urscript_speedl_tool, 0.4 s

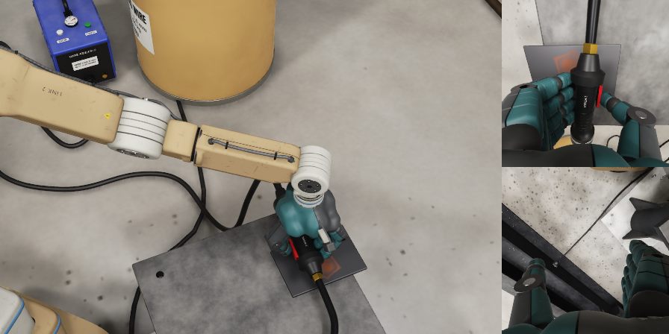R -108 1227 75, 0 100 0, 38 0 93, 156, tips 0 -96 181, 43 93 184, 14 93 184, -14 93 184, -43 93 184. L 124 1321 749, 0 100 0, -92 0 -39, 49, tips 0 40 179, 43 -34 184, 14 -34 184, -14 -34 184, -43 -34 184. Camera 1923, 1 81 58, 100 -1 0

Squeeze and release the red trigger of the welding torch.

speedl(in_tool([0.000, 0.000, 0.000, 0.00, 0.00, 0.00]), a=5) # right
rq_move(0) # right
set_thumb([0.000, 0.000, 0.000]) # right
set_index([0.000, 0.000, 0.000]) # right
set_middle([0.000, 0.000, 0.000]) # right
set_ring([0.000, 0.000, 0.000]) # right
set_little([0.000, 0.000, 0.000]) # right
speedl(in_tool([0.000, 0.000, 0.000, 0.00, 0.00, 0.00]), a=5) # left
rq_move(124) # left
set_thumb([0.000, 0.050, 0.000]) # left
set_index([0.000, -0.044, -0.001]) # left
set_middle([0.000, -0.039, -0.001]) # left
set_ring([0.000, -0.039, -0.001]) # left
set_little([0.000, -0.039, -0.001]) # left
